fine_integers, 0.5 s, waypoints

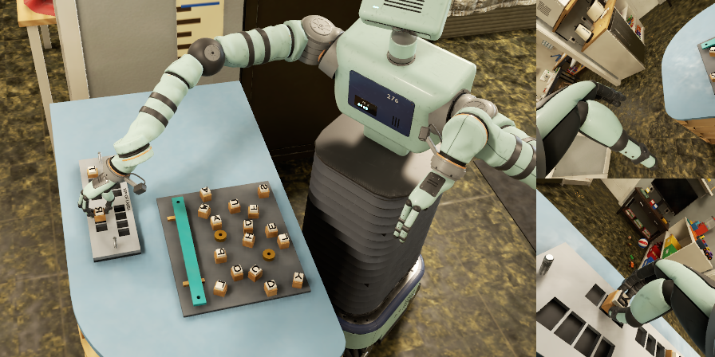R 728 -375 51, 0 0 -100, 82 -57 0, 21, tips 13 23 104, 18 56 105, 3 56 105. L 484 284 336, 0 0 -100, -100 0 0, 81, tips 13 10 103, 18 -89 104, 3 -90 105. Base. Camera 1359 541 1308, -57 -39 -72, -63 77 8
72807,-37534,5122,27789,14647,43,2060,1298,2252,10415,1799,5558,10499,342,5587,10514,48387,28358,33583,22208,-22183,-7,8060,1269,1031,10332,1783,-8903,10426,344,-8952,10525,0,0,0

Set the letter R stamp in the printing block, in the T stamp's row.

72774,-37698,4581,27682,14860,14,584,1490,4133,9793,1683,4383,10144,321,4955,10247,48385,28341,33587,22215,-22191,1,8060,1269,1031,10332,1783,-8903,10426,344,-8952,10525,-1,4,-3
